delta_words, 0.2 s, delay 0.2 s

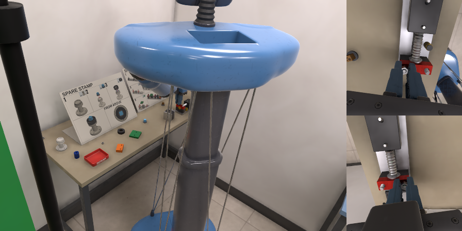R 216 860 1690, 0 100 0, -82 0 57, 12. L 102 860 1554, 0 100 0, 71 0 -71, 12. Base. Camera 1782, 4 53 85, 100 -8 0

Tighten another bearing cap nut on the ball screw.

R right 0 cw 41 close 12 L right 0 cw 41 close 12 B500500500
